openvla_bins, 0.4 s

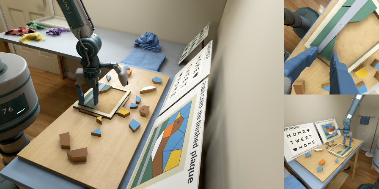R -207 30 783, -9 81 58, 99 0 14, 41. Camera 554, 9 -81 -58

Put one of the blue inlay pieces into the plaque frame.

129 121 122 128 128 128 115
